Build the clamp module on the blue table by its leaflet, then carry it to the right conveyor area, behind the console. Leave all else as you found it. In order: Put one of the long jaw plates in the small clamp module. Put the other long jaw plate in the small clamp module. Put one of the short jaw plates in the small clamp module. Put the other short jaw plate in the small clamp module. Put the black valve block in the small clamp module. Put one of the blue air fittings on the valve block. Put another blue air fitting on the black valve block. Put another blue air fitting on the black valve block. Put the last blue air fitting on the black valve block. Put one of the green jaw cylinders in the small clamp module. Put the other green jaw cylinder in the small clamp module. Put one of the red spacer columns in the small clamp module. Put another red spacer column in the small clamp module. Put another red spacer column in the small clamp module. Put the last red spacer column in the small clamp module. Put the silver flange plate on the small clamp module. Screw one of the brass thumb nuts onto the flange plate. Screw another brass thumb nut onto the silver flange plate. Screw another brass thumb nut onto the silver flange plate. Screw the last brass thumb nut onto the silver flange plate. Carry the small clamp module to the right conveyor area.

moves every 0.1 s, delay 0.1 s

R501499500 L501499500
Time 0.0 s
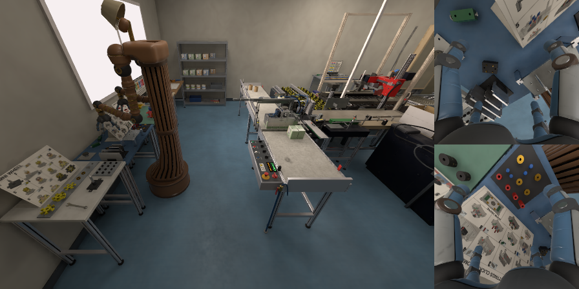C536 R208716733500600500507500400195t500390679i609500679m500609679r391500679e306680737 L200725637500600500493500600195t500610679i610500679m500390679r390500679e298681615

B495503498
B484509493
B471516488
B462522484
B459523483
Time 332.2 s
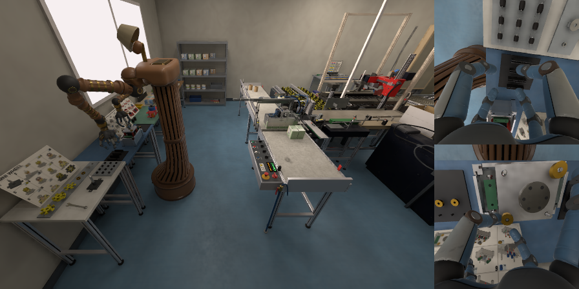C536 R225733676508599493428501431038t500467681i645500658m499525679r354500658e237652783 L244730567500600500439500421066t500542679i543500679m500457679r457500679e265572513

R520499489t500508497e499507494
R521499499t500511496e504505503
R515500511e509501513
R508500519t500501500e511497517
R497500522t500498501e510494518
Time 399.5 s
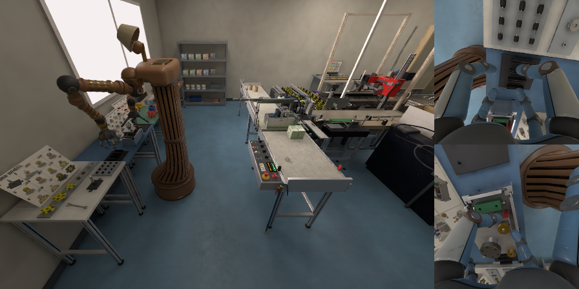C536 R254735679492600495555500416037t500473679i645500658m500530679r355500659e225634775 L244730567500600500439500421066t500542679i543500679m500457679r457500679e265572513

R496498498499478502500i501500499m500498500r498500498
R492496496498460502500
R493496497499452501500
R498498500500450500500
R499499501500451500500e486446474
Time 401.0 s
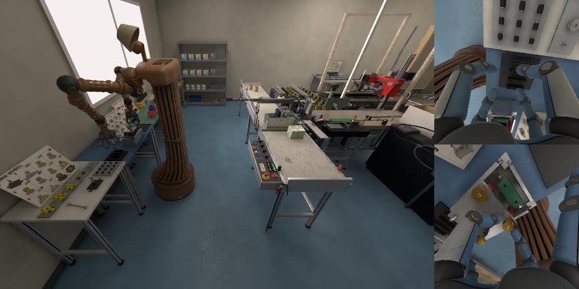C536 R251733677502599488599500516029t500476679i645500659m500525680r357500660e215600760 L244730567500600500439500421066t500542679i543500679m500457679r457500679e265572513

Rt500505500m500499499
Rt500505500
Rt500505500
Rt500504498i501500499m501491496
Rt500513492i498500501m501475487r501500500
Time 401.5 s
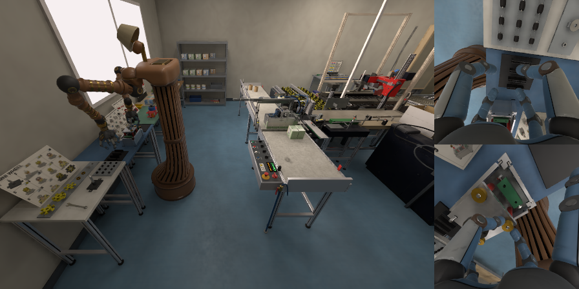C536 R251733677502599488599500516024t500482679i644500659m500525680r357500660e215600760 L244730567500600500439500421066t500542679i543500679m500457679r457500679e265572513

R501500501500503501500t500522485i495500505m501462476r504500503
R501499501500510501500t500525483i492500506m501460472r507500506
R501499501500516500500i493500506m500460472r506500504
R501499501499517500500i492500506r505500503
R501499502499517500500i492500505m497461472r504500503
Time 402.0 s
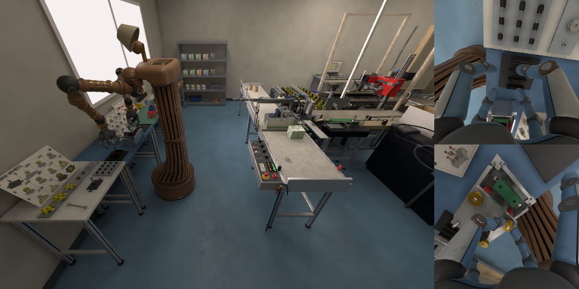C536 R251734677499599488600500496020t500483678i634500668m504523679r368500669e216607764 L244730567500600500439500421066t500542679i543500679m500457679r457500679e265572513

R501499502500517500500i493500505m494461472r508500505
R501499502500517500500
R501499502500517501500i496500503m490461473r503500502
R501499502500513501500t501524483i501500499r503500501
R501499503500506500500
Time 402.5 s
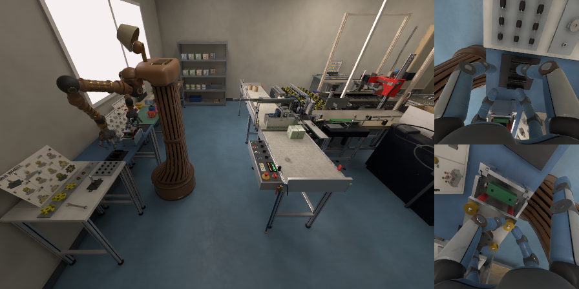C536 R251734677496599488594500467020t500483678i626500673m507522678r375500673e219615770 L244730567500600500439500421066t500542679i543500679m500457679r457500679e265572513

Rt501525483m487462473r502500501
R501499502t501524483r504500502
Rt501524483r505500502
Rt502524483m486461473r503500502
Rt502524483r503500501
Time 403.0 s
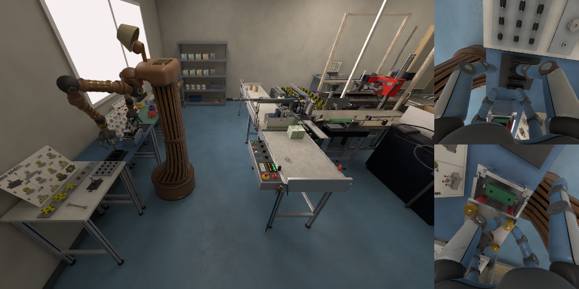C536 R251734677496599488594500466020t500483678i624500674m507522678r381500676e219616770 L244730567500600500439500421066t500542679i543500679m500457679r457500679e265572513

Rt501513493i503500498m496479489r501500500
Rt500501500i501500500m501500500r499500499
Rt500499500m500501500r498500499
Rt500499500m499501500
Rt500498499i500500501m499501499
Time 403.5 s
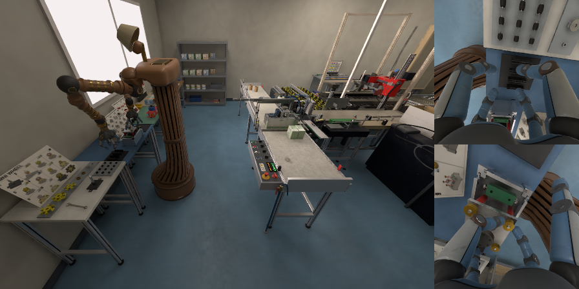C536 R251733677496599488594500466024t500481678i624500674m507525679r381500675e219615770 L244730567500600500439500421066t500542679i543500679m500457679r457500679e265572513

Rt500497499m499502499r498500499
Rt500492500i510500493m496504500r487500493
Ri513500491m494504500r483500490
Ri511500492m495502500r484500489
Ri514500489m497499500r487500490
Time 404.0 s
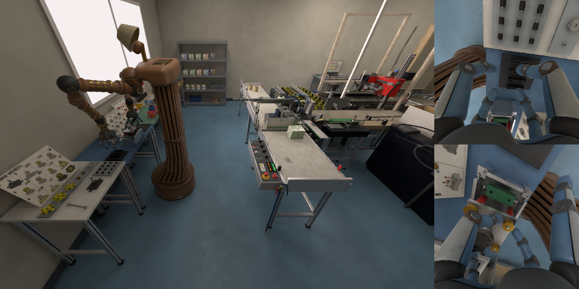C536 R251733677496599489594500465036t500473678i634500668m501529679r365500667e219616770 L244730567500600500439500421066t500542679i543500679m500457679r457500679e265572513

Ri511500491r490500492
Ri509500492r493500494
hold
Ri502500498r498500498
R501500501500493500500
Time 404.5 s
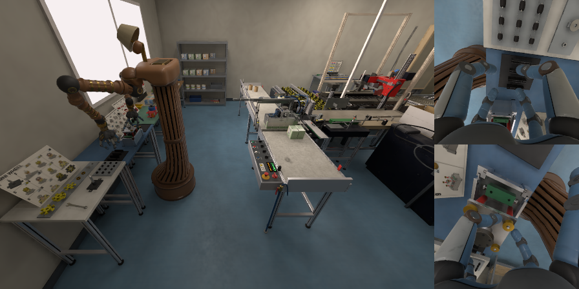C536 R251733677496599489594500465035t500473678i645500658m500528679r355500658e219616770 L244730567500600500439500421066t500542679i543500679m500457679r457500679e265572513

R501500501500479500500
R501499501500469501500
R500499501500466501500
R500499501500474500500
R501499502500489500500
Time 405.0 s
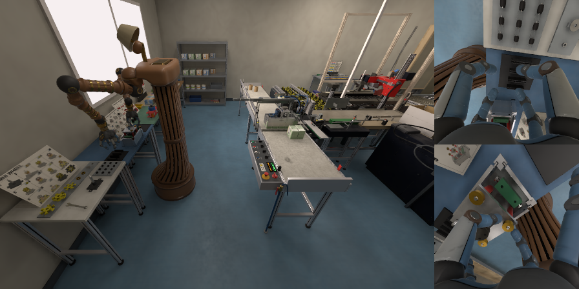C536 R251734677501599488599501515035t500473678i646500658m500528679r354500658e215602761 L244730567500600500439500421066t500542679i543500679m500457679r457500679e265572513

R501499502500498500500
hold
R501500501
hold
Rt500502500m500497500
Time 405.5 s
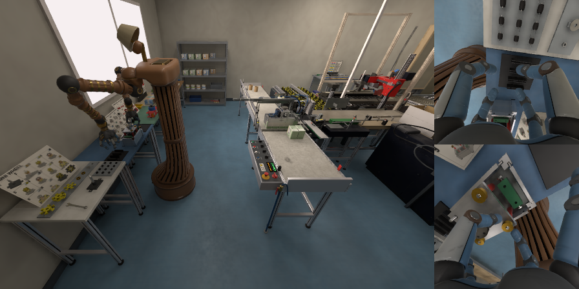C536 R251733677501599488599501517035t500473678i646500658m500528679r354500658e215601761 L244730567500600500439500421066t500542679i543500679m500457679r457500679e265572513

Rt500504500m500495500
hold
Rt500504501m499500500
Rt500504500m500501499
Rt500504500
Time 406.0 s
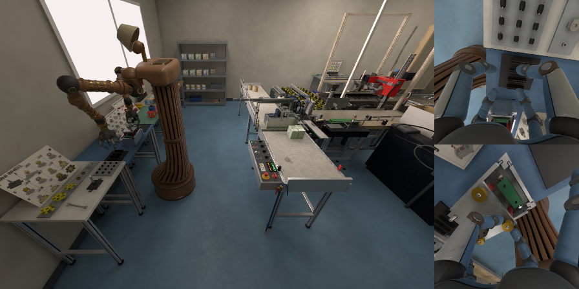C536 R251733677501599488599501517028t500478679i646500658m500526679r354500658e215601761 L245730567500600500439500421066t500542679i543500679m500457679r457500679e265572513

Rt500505500
Rt500504500
hold
Rt500509495i497500502m500485493r503500503
Rt500518488i492500506m500471483r506500505
Rt500525482i492500506m500462474r508500506
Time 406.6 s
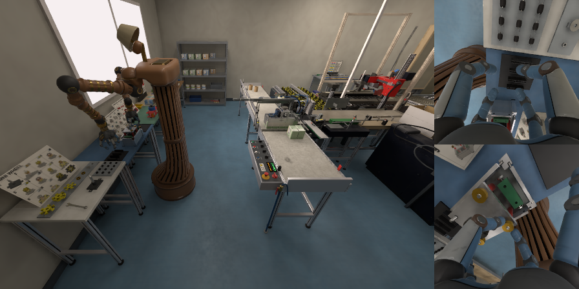C536 R251734677501599488599501517023t500483679i644500659m500526678r356500659e215601761 L244730567500600500439500421066t500542679i543500679m500457679r457500679e265572513

Ri492500506m500463475r508500506
Ri492500506r508500506
Rt500522486i492500505m499466479r508500505
Rt500516490i492500505m499474485r508500505
Rt500511494i492500505m499482491r508500505
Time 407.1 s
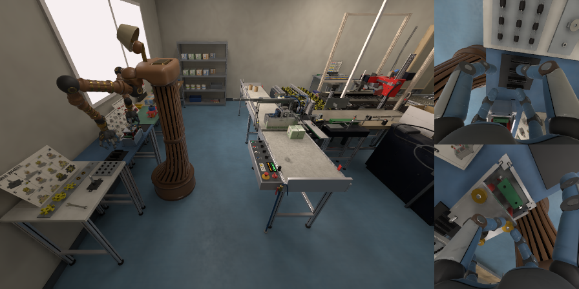C536 R251734677501599488599501517021t500484678i631500668m500525678r369500668e215601761 L244730567500600500439500421066t500542679i543500679m500457679r457500679e265572513

Rt500510495i492500505m500483492r508500505
R501499501500501500500t500511494i492500504r509500505
R501499501500507500500i492500504r509500504
R501499501500514500500i493500504r508500504
R501499501500516500500t500513493m499481490e503512509
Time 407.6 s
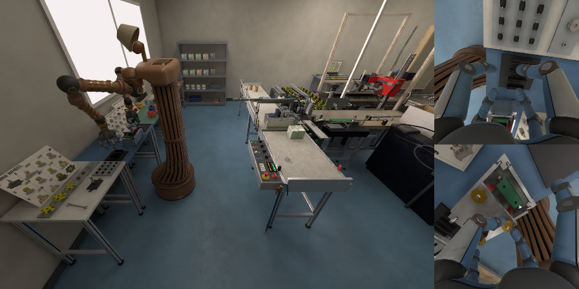C536 R251733677500599488600501509022t500483678i619500675m501525678r381500675e216604763 L245730567500600500439500421066t500542679i543500679m500457679r457500679e265572513

R501499501500517500500t500515491m497477487
R501499501500517500500t500518489m496474485
R502499501499516500500m495473484
R502499501499517500500t500518489m493472484
R502499501500516500500t500521487m491469481
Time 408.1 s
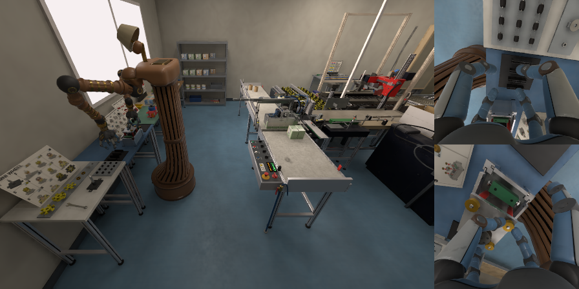C536 R251733677497599488597500477020t500484678i616500677m505524678r385500677e218613769 L244730567500600500439500421066t500542679i543500679m500457679r457500679e265572513

R501499501500509501500t501524484m490466478
R501500501500503501500t501525483m489465476
R502499501500501500500t501525483m487465476
Rt501525483
Rt501525483m486465476
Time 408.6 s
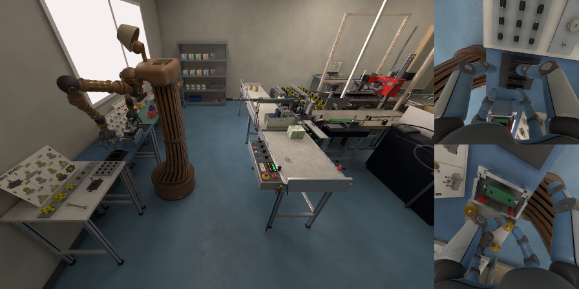C536 R251733677495599489594501466019t500484678i616500677m507523677r385500677e219616770 L244730567500600500439500421066t500542679i543500679m500457679r457500679e265572513

Rt502525483
Rt501519488m493471482
Rt500507496m496490495
R501498501t500499500m500501500
Rt500499500m499501500
R501496502t500499500m499502500
R501489504t500498499
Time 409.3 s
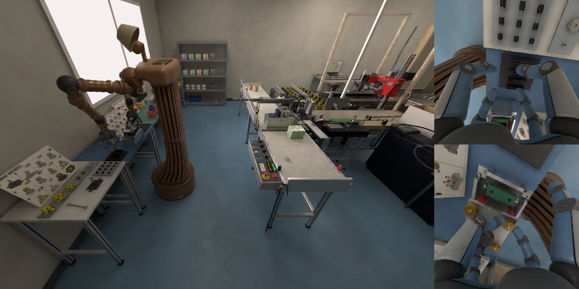C536 R251733677495599489594500465024t500481679i616500677m508525678r385500677e219615770 L244730567500600500439500421066t500542679i543500679m500457679r457500679e265572513

R499484509501499500500t500494500i506500497m498504500r494500497
R494488523503497500500t500492501i517500491m496504501r484500491
R489494538504496499500t500493501i520500488m495502501r483500491
R484497550505495499500i519500487m495500501r484500490e516460527
R483497557506494499500t500498500i514500489r486500490e518455524
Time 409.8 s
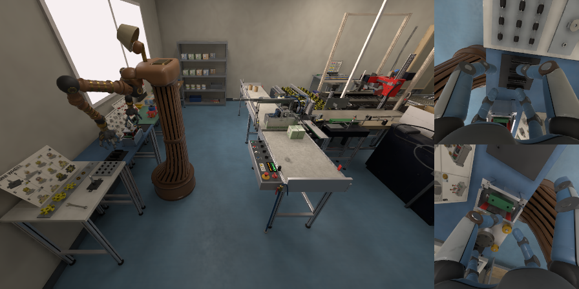C536 R247728690496600493595501470036t500473679i633500668m503529679r369500669e224599780 L244730567500600500439500421066t500542679i543500679m500457679r457500679e265572513

R482497558506493499500i510500492r488500490e525470532
R482499557506493499500m499500500r491500493e532489543
R483504557507494498500e530496538
R483510556507494498500i502500499e530506536
R484521551506494499500e530524536
